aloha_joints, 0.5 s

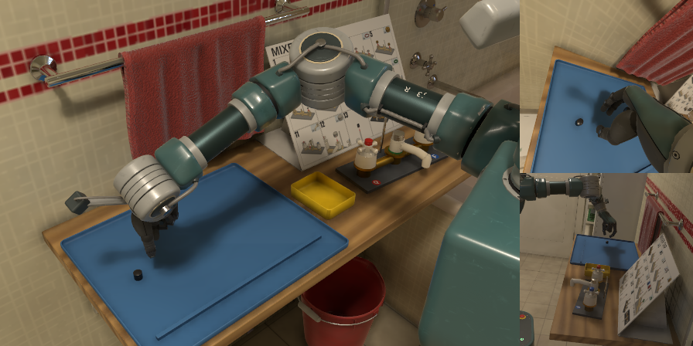R joints 99 4 -114 81 -109 87 -58, 597 50 75, -1 0 -100, 73 -68 0, 28, tips 15 26 124, 24 68 126, 6 68 125, -10 41 66, -21 39 59. Torso joints 625. Base. Camera 49 486 698, 48 -67 -57, -81 -58 1
[1.730, 0.068, -1.984, 1.406, -1.910, 1.526, -1.013, 0.29, 0.015, 0.026, 0.124, 0.024, 0.068, 0.126, 0.006, 0.068, 0.125, -0.010, 0.041, 0.066, -0.021, 0.039, 0.059, 0.625, 0.000, 0.000, 0.000]

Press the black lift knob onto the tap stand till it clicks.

[1.657, -0.023, -2.007, 1.277, -1.950, 1.465, -1.051, 0.29, 0.015, 0.025, 0.124, 0.024, 0.068, 0.126, 0.006, 0.068, 0.125, -0.010, 0.041, 0.065, -0.021, 0.039, 0.059, 0.625, 0.000, 0.000, 0.000]
